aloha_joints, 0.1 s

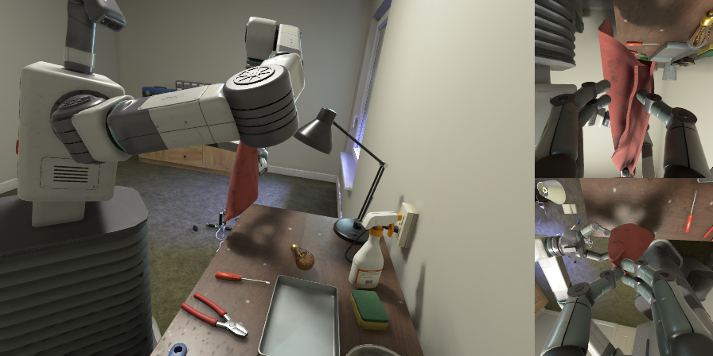R joints 121 52 -83 103 -68 97 7, 479 -156 1153, 6 20 -98, -66 -72 -19, 0, tips 0 -8 145, 12 4 146, -12 4 146. L joints 79 14 -78 56 -43 91 -8, 523 -88 964, -66 -66 -37, 71 -71 0, 35, tips 0 27 145, 12 -26 147, -12 -26 147. Torso joints 205. Camera 49 -885 1297, 54 77 -35, 83 -54 9
[1.377, 0.239, -1.366, 0.971, -0.749, 1.593, -0.131, 0.28, 0.000, 0.027, 0.145, 0.012, -0.026, 0.147, -0.012, -0.026, 0.147, 2.108, 0.905, -1.454, 1.793, -1.190, 1.699, 0.130, 0.00, 0.000, -0.008, 0.145, 0.012, 0.004, 0.146, -0.012, 0.004, 0.146, 0.205]

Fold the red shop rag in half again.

[1.372, 0.236, -1.369, 0.960, -0.753, 1.593, -0.142, 0.28, 0.000, 0.027, 0.146, 0.012, -0.026, 0.147, -0.012, -0.025, 0.146, 2.108, 0.905, -1.454, 1.794, -1.189, 1.699, 0.129, 0.00, 0.000, 0.020, 0.127, 0.012, -0.018, 0.134, -0.012, -0.017, 0.134, 0.205]
